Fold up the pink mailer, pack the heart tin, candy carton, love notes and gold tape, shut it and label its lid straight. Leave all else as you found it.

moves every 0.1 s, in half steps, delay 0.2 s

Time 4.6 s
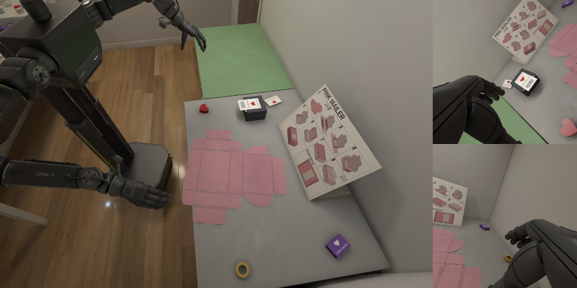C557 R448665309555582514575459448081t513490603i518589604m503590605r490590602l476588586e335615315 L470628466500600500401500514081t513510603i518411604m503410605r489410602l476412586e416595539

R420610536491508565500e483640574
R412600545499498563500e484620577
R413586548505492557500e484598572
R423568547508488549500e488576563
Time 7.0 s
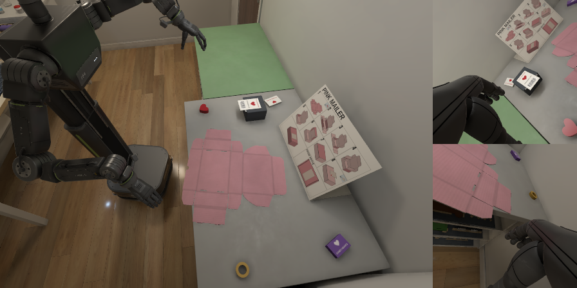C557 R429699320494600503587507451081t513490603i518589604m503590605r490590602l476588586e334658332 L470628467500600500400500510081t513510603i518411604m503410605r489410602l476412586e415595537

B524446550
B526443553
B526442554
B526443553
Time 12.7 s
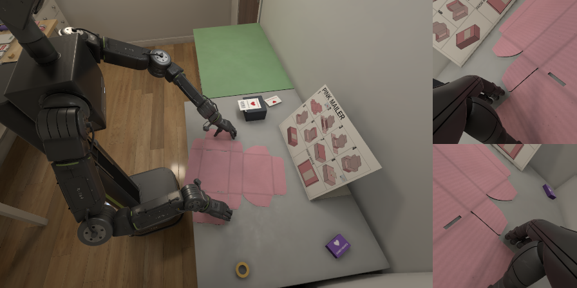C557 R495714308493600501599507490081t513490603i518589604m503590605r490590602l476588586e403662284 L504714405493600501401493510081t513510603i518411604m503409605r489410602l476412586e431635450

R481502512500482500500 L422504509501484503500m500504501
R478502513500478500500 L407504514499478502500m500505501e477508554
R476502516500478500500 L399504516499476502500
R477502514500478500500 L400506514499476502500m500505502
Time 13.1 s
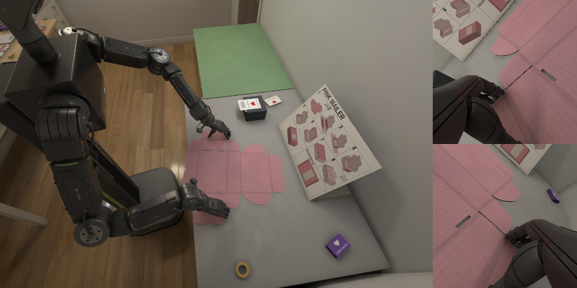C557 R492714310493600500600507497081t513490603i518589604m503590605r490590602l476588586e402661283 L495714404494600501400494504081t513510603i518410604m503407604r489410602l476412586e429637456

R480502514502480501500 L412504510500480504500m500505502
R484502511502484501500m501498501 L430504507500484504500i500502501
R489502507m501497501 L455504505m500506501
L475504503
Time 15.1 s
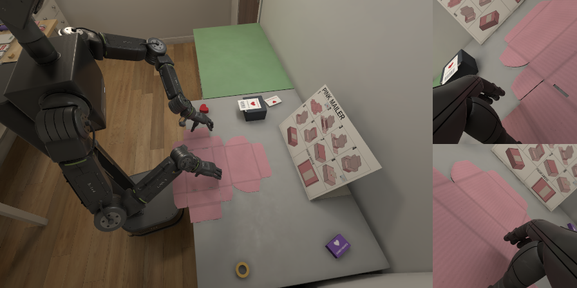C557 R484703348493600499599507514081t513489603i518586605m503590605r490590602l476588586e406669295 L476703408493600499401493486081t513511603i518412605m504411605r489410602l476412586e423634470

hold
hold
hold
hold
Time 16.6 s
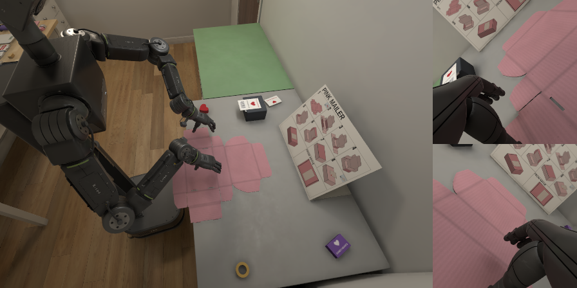C557 R485699348494600498599506510081t513489603i518586605m503590605r490590602l476588586e414668289 L480700401494600499401493490081t513511603i518412605m504411605r489410602l476412586e430632463

B506464467
B504477479
B501491492
hold
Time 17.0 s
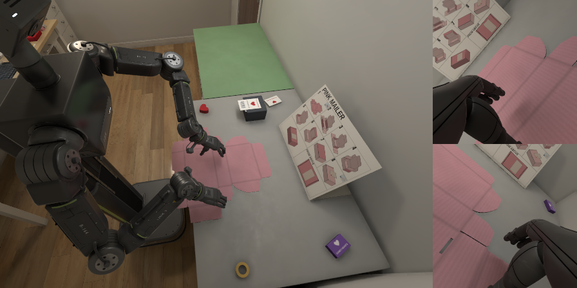C557 R489700313493600501600507498081t513489603i518586605m503590605r490590602l476588586e411668266 L490700366493600501400493502081t513511603i518412605m504411605r489410602l476412586e448632438

hold
hold
hold
hold
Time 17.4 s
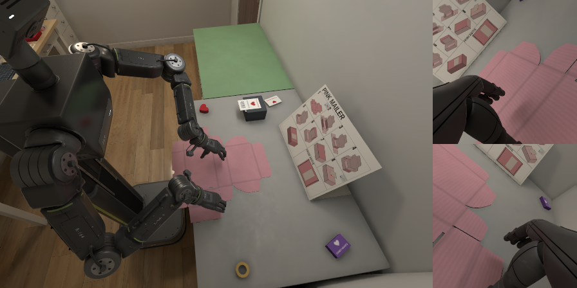C557 R489699312494600500600506497081t513489603i518586605m503590605r490590602l476588586e411668264 L490700365493600500400493503081t513511603i518412605m504411605r489410602l476412586e449632435

hold
hold
hold
Le489520503
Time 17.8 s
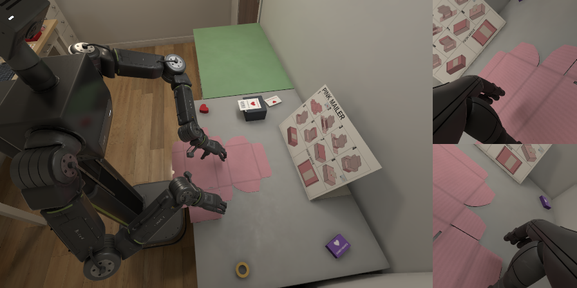C557 R489700311493600500600507497081t513489603i518586605m503590605r490590602l476588586e411668263 L491700364493600501400493503081t513511603i518412605m504411605r489410602l476412586e449632434

L498498499e475548503
Le460570504
Le452580499
Le448582494
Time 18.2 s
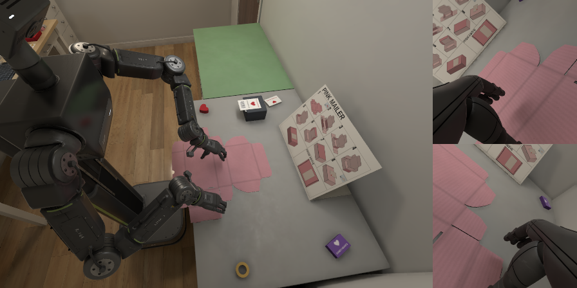C557 R489700311493600500600507497081t513489603i518586605m503590605r490590602l476588586e411668264 L491700364493600500400493503081t513511603i518412605m504411605r489410602l476412586e448635435

Le454568491
hold
hold
hold
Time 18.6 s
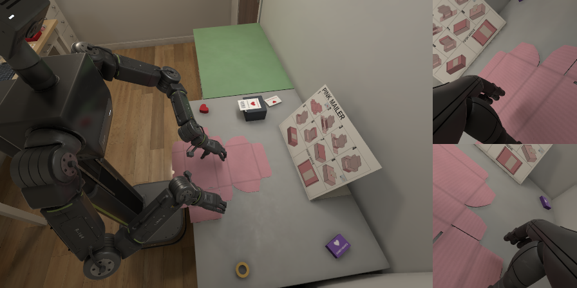C557 R489700311493600500600507497081t513489603i518586605m503590605r490590602l476588586e411668264 L491700364493600500400493503081t513511603i518412605m504411605r489410602l476412586e440648434

L499500502
hold
hold
Re507494492
Re524474468
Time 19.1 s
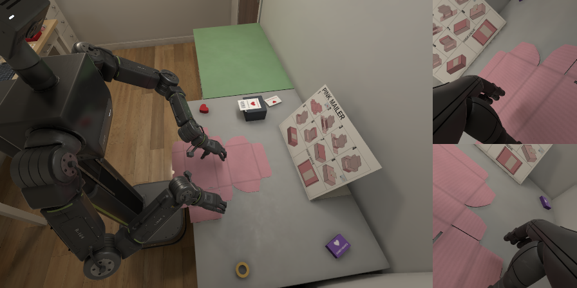C557 R489700311493600500600507497081t513489603i518586605m503590605r490590602l476588586e411668264 L491700364493600501400493503081t513511603i518412605m504411605r489410602l476412586e438650434

R499498502e542452446
Re554436437
Re558430439
Re558428446
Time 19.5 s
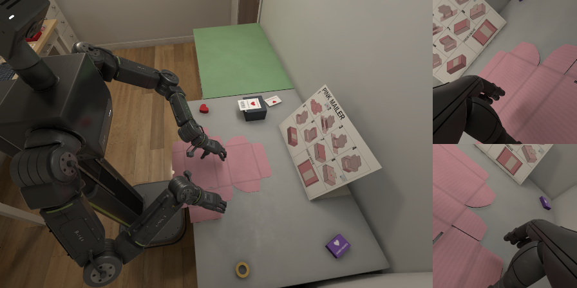C557 R489700311494600500600506497081t513489603i518586605m503590605r490590602l476588586e414664259 L491700364493600501400493503081t513511603i518412605m504411605r489410602l476412586e438650434

Re545440460
R497498498
hold
hold
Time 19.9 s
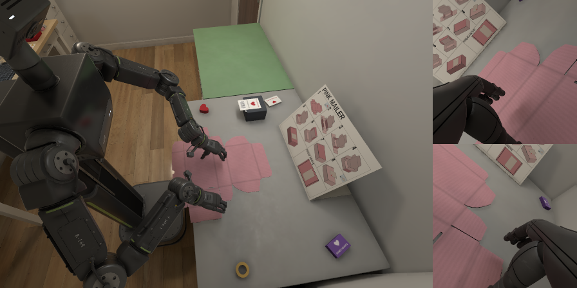C557 R489700311494600500600506497081t513489603i518586605m503590605r490590602l476588586e423653250 L491700364493600501400493503081t513511603i518412605m504411605r489410602l476412586e438650434

hold
R511478493 L503476502e514482504
R524458484 L505458503e524462510
R532446482503500502500 L479462508499504497500e522454525
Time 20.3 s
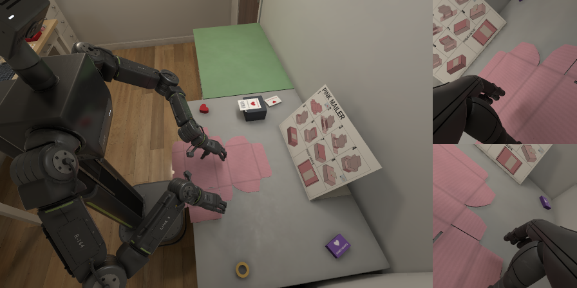C557 R489700311493600500600507497081t513489603i518586605m503590605r490590602l476588586e424651249 L491700364493600501400493503081t513511603i518412605m504411605r489410602l476412586e438650434

R534448483509500505500t500501500i500503499m500499500r500499500 L443484513499508497500e511456539
R533462487518502509500 L406508520500510496500e498464550
R535478496528502512500t500502501i500502500m500498500r500499500l500499501 L385524524499512495500e481484551
R538492499535502516500t500501500 L374532527499514495500e465504551
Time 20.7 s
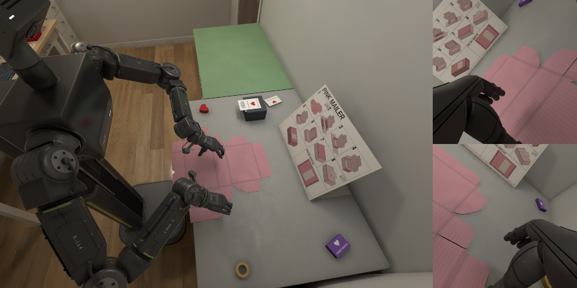C557 R495692308491600503600509497081t513490603i518586605m503589605r490589602l476588586e427647247 L487695365495600501400495506081t513511603i518412605m504410605r489410602l476412586e441644438

R541498501538504518500r500499500 L373536524498514496500e454520545
R540500503540504519500 L386538518499512497500e454528533
R540500503540504519500t500501500i500499500m500499500r500499500l500499501 L404542512500510496500e457532521
R540500503541504518500r500499500 L435550507500506496500e467530508
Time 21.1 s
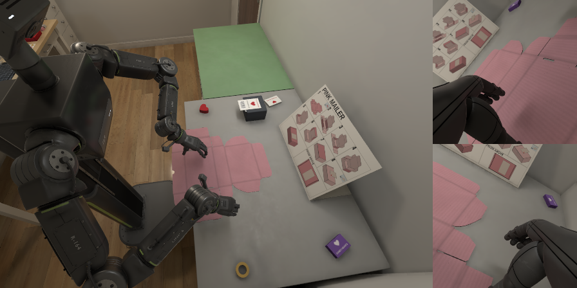C557 R501690308482596522598519498081t513492604i518587605m503588605r490588602l476587586e429646247 L467701369499600500401499514081t513511603i518412605m504410605r489410602l476412586e436643446

R541502501541504518500t500501501m500498500r500499500 L462556505500504496500e474528501
R543502503541504518500r500499500 L482558503500502493500e481526493
R543502503540504519500t500501501i500499501m500498500r500498500 L490554501502502489500
R543502503540504519500r500499500 L493540500501500482500
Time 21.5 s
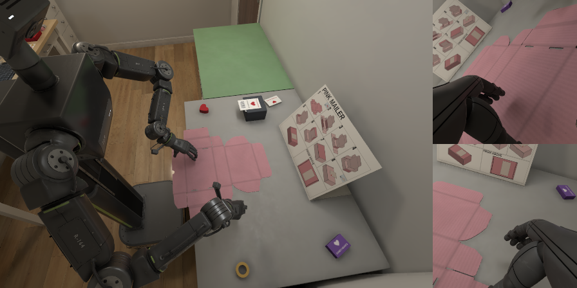C557 R508691309472585545595530503081t513492604i518586605m503587605r490587602l476585587e432647250 L456709370502600500401502517081t513511603i518412605m504411605r489410602l476412586e430648448

R542502504538504518500m501500500r500499500l500499500 L492526498503500476500
R539504505538504518500t500505501i500496501m500499500r500499500 L493514496504500470500e472532488
R537504504538504518500t500502500i499500500 L493510496504500467500e462538489
R538506507541504518500t500503501i500501500r500499500 L494510499504500467500e452542490
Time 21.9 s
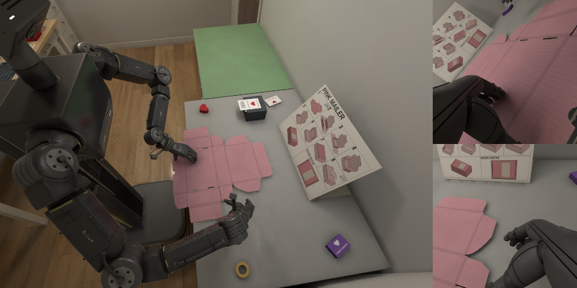C557 R515691310463568563591540509079t513494605i518585606m503585605r490586602l477583588e437649255 L456715370512599502402512517081t512511603i518412605m503410605r489410602l476412586e427653447

R537508508541504518500t500508501i500498500m500497500r500498500l499502499 L493510500504500467500e449540492
R538506511540504519500t500499500i500499500m501500500 L495508501504500467500t502498501e449536492
R535504512536504517500t500505500i500499500m500498500r500499500 L495508504505500465500t503498501m500501501e451534492
R524500510525502513500t500495499m500499500l500502499 L496508502505500465500e452532490
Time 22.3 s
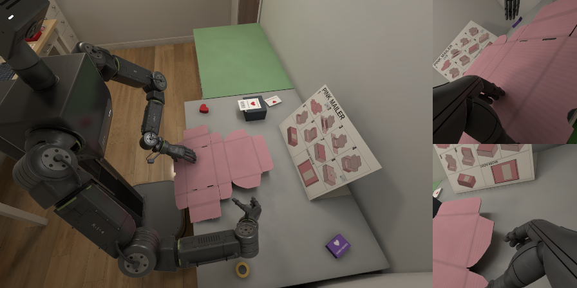C557 R522691312458547578586547518070t513500606i518583606m503583605r490584602l477581589e444651265 L456716369531595504406530518081t511512603i518412605m503409605r489410602l476412586e420659445

Rt500502500i500499500m500498500 L496508502505500468500m500501501e456528488
Rt500496499i500500499m500501500 L497508501503500479500e468520490
Rm500501500 L499506502t502497501e484510495
hold
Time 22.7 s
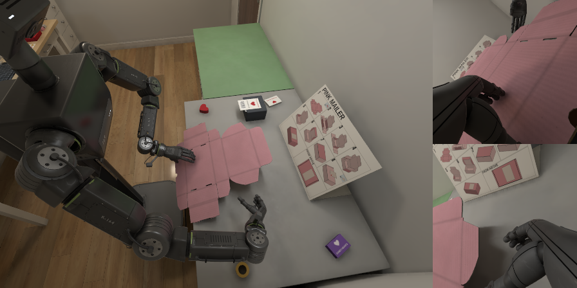C557 R526691313456532584583550524071t513499605i518582606m503582605r490583602l477582589e452649274 L455717370548587507414546519081t512512603i518412605m504410605r489410602l476412586e412664444

Lm500502500
Lm500503500
Lt503497501
R495500516t500502501i500497501m500499500r500499500l499500500
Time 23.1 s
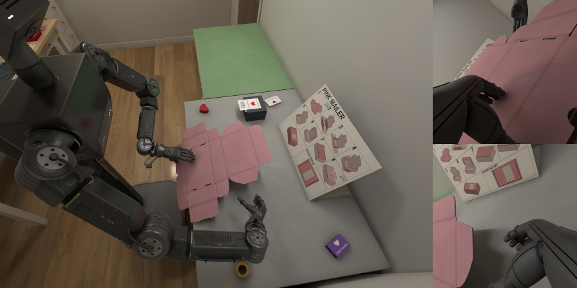C557 R526691313456532584583550524074t513496605i518583605m503583605r490583602l477582589e453648274 L455717370551586507415549520081t512511603i518412605m503409605r489410602l476412586e410666443

R489500545t500507501i500494501m500498500e488512497 Lm500503501
R485500571t500501500i500498500m500499500r500497500l500499500 Lt502496501
R484502584t500508500i500495500m500498500 Lm500504501
R485502582t500497499i500499500m500498500l500499501
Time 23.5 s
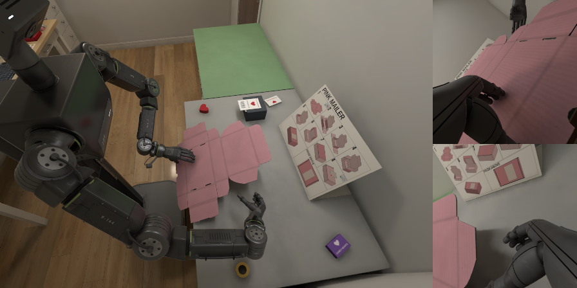C557 R525691317456533584583550524068t513500606i518579606m503582605r490583602l477580590e452649274 L455717370551586507415549520081t513511603i518412605m503409605r489410602l476412586e410666443

R486502578t500501499m500496500r500497500
R487500560t500505499i500496500m500495500r500495500l500495501
R491498539t500503500i500496500m500495500r500495500l500497501 Lm500505501
R495498520t500504500m500495500r500495500l500496501 Lt503495501
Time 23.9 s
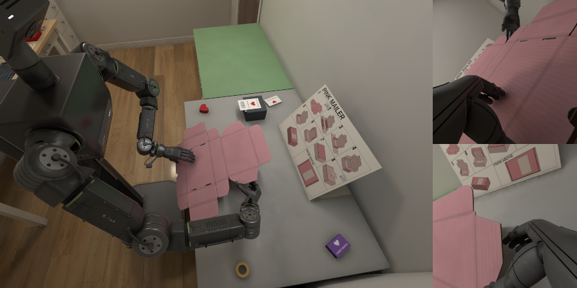C557 R523692331456533584583550524065t513501605i518577606m503579605r490579602l477578590e450653276 L455717370551586507415549520081t513511603i518412605m504409605r489410602l476412586e410666443

Rt500503500i500496500m500495500r500495500
Rt500504500i500499500m500499500 Lt502495501
Rt500514499i500493500m500497500 Lt502496501m500506501
Rt500503500i500497500m500495500r500496500l500495500 Lt501496501
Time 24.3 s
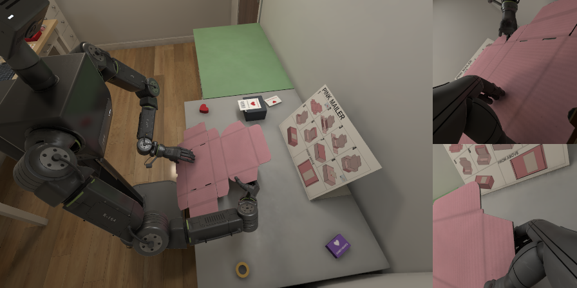C557 R522692334456532584583550524053t513506605i518572606m504573605r490572602l477573592e449654277 L455717370551586507415549520081t514509603i518412605m504409605r489410602l476412586e410666443

Rt500504500i500496500r500495500 Lt501497500
Rt500501500i500495500m500495500r500495500l500496500 Lt501498500
Rt500499500i500498500m500498500r500496500l500497500
Rt500510498i500495499m500497499 Lt500497501
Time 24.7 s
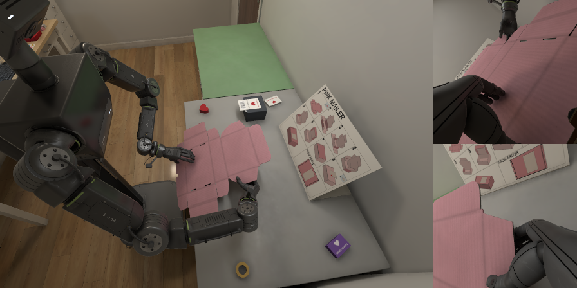C557 R522692334456532584583550524042t513513605i517568606m504568605r490568602l477568592e449654277 L455717370551586507415549520081t514508603i518412605m503410605r489410602l476412586e410666443

Rt500501500i500499500m500498500l500499500
Rt500504500i500495500m500495500r500495500l500496500 Lt500497501
Rt500502500i500495500 Lm500505502
Rt500503500i500495500m500495500r500495500l500496500
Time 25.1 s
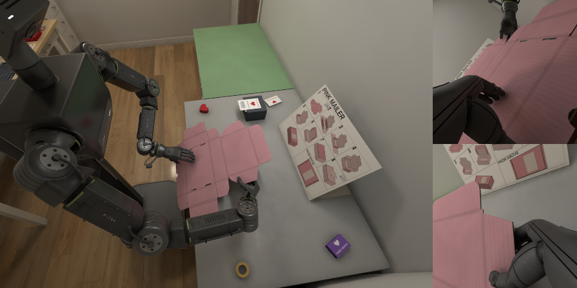C557 R522692334456532584583550524034t513518604i517563605m504565605r490565602l477566592e449654277 L455717369551586507415549520081t514509603i518412605m503410605r489410602l476412586e410666443

Rt500503500i500496500m500495500r500496500l500496500
Ri500498500m500499500
Rt501512497i500493498m500498499 Lt500497500
Rt500501500i500499500m499500500l500499500 Lm500505500
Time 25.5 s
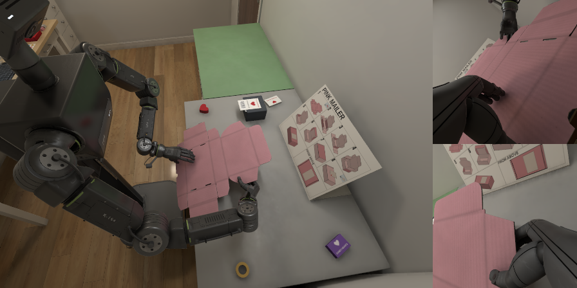C557 R522692334456532584583550524025t513520604i517557605m504559605r490558602l477561592e449654277 L455717369551586507415549520081t514509603i518412605m503411606r489410602l476412586e410666443

Rt500508498i500495499m500497499
Rt499496502i500501501m500499501r500498500l500498500 Lt499497501
Rt499500501i500497500m500496500r500495500l500495500
Rt500500502i500497501m500496501l500495500
Rt500503500m500495500r500495500l500495500 Lm500503501
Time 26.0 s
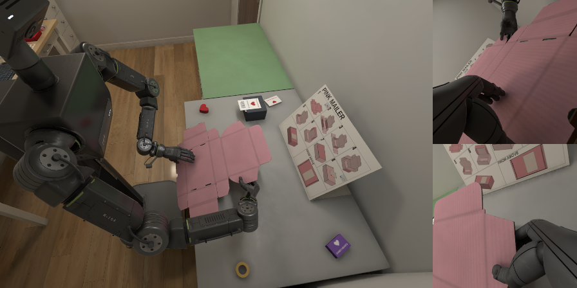C557 R522692334456532584583550524015t513527603i517553605m503557605r490557602l477559592e449654277 L455717369551586507415549520081t514508603i518412605m503411605r489410602l476412586e410666443

Rt500503500m500495500
Rt501511497i500494498m500497499
Rt502519493i500490496m500496498 Lm500502500
Rt499500500i500501500m500499500
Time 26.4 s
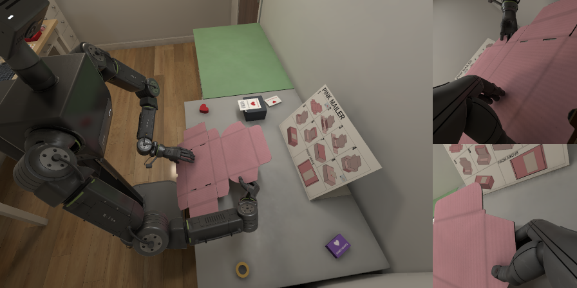C557 R522692334456532584583550524011t513527605i517550606m503552605r490551602l477553592e449654277 L455717369551586507415549520081t513508603i518412605m503412606r489410602l476412586e410666443

Rt499497501m500500501
Rt498496501 Lt499498500
Rt499497501i500501500 Lm500502501
hold
Rt499500500i501500500 Lm501501501
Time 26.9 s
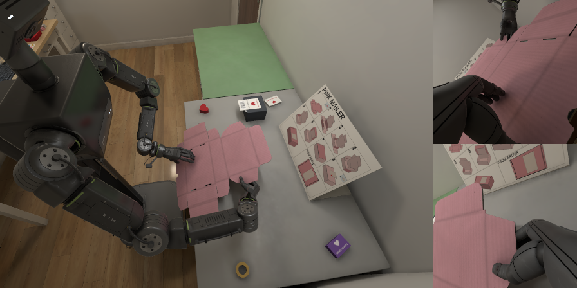C557 R522692334456532584583550524009t513528605i517550605m503550605r490551602l477552592e449654277 L455717369551586507415549520081t513508603i518412605m503411605r489410602l476412586e410666443

Rt500501500i500499500 L501500503
L492482502499500509500e488500509
L479458499498500520500t498494503i500502501m500502500r500502500l500501501e470500519
L483444494492500521500t499497502i500505501m500504500r500505500l500503502e463502519
L495444490489502514500t500497501i500506501m500505500r500506500l500504502e466504514
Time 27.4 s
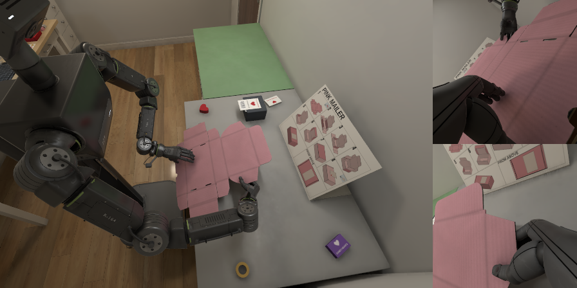C557 R522692334456532584583550524009t512528605i518550605m503550605r490551602l477552592e449654277 L455716370548587507414546519081t513507603i518412605m504412606r489410602l476412586e409666443

L518454485483502501500t501493500i500509500m500509500r500510500l500508504e469506505
L540464480478502489500t501490499i500511499m500510499r500512500l500508504e469510498
L553470478474504482500t500491499i500510499m500511499r500512500l501507503e480508495
L560474478473504479500t500491500i500511500m500512500r500512500l501510502
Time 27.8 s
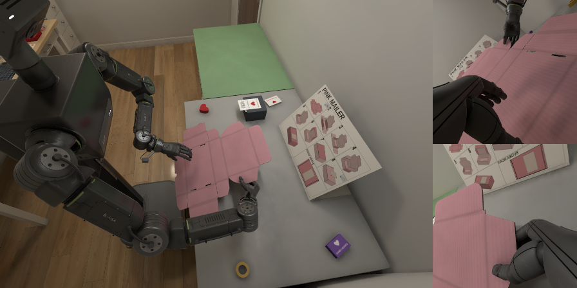C557 R522692334456532584583550524009t512528605i517550605m503550605r490551602l477552592e449654277 L455707367542591500411541517066t513500605i518422606m504420606r490420602l476419589e404666446

R497500501 L557478479474504477500t500488500i500513500m500512500r500512500l500511501
R493504500 L555486479476502478500t500487500i500512500m500512500r500512500l500512500
R490508501 L540512484482502484500t500489500i500512500m500512500r500512500l500510500
R488512500 L523540493489502491500t500490500i500512500m500512500r500512500l500511500
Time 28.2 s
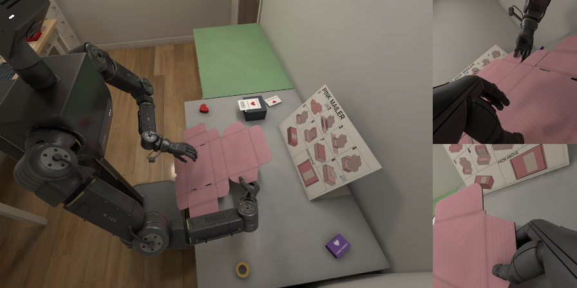C557 R522692334456532584583550524009t512528605i517550605m503550605r490551602l477552592e449654277 L465703363552584486416553512039t513487605i518437605m504435605r490435602l477432592e402668445

R487512502 L508552498t500490500i500508500m500511500r500508500l500511500
R486512501 L502550501t500493500i500506500m500506500r500506500l500505500e501506487
R487514502 L499542502m500504500l500505500e503506488
R488514500 L499538502t500499499m500501499e502506489
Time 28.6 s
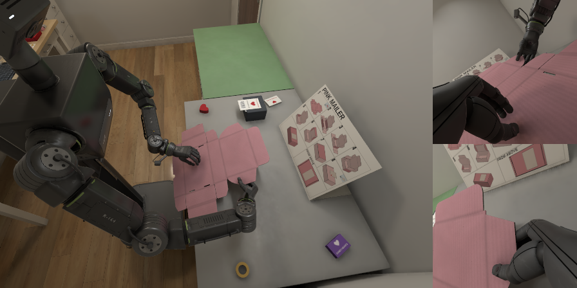C557 R521694334456532584583550524009t512528605i517550605m503550605r490551602l477552592e448655276 L470709361556580480419558509013t513474605i518449605m504449606r490448602l477445592e402669442

R489516503 L500540500500500500500t501495498i500505498m500503499e501508487
R489516503i500496499 L504540498t501492497i500507497m500504498
R492512502 L504534498t501492497i499509496m500505498
Ri501495499 Lt501492498i499508497r500507500l500505500
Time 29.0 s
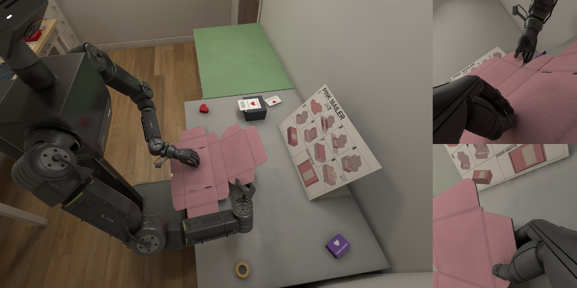C557 R519697334456533584583550524011t512528605i518553606m503550605r490551602l477552592e447656277 L469714361557580480420559508000t514462600i518453605m504451605r490450602l477449592e402670441

R496500500i501495498 Lt500500501i499505498m500503500l500506500
Ri500495498 Lt500506502i500502499m500502501r500502499
Lt500507503m500501501r501504498
R500498500500502500500 Li500503499
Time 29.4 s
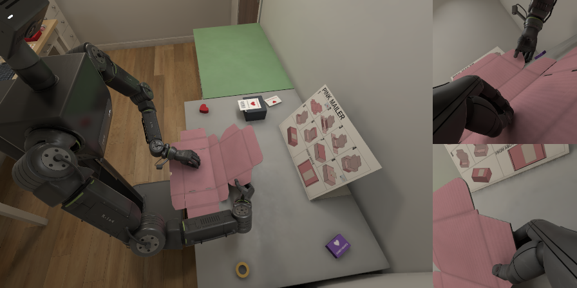C557 R518698334456532584583550524010t512528605i519551605m503550605r490551602l477552592e446657276 L470716361558579480420560509000t513459600i517453605m503452604r489451604l476454592e402670439

Ri499495499 Lr500503499
R498498499 Lr500502499
hold
hold
R464484497503496483500i500496499m500501500r500501500l500501500
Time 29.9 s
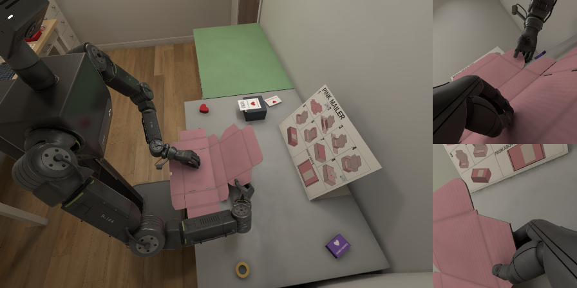C557 R518698334457532584583550523009t512528605i518551605m503550605r490551602l477552592e445657276 L469716361557579480420560509000t513459600i517452605m503452604r489452603l477455592e402670439

R427468493505494468500t500499500i500497499m500502500
R399458493507494457500
R390454492508494456500i500497498
R401464494509494454500
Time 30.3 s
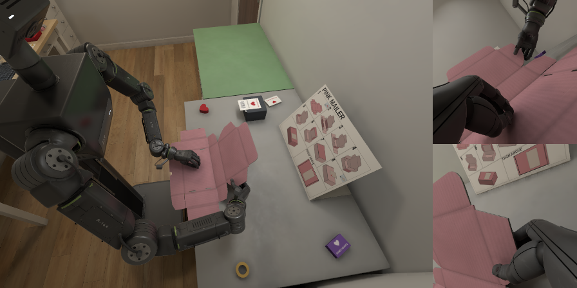C557 R512695334460536584588541525011t512528605i518551606m503551605r490551602l477553592e440659272 L469716361557579480420560509000t513459600i517452605m503452604r489452602l477455592e402670439

R416476496509494454500
R426490495509496454500
R430500495509498454500i499498500
R430504493507498453500i499499500
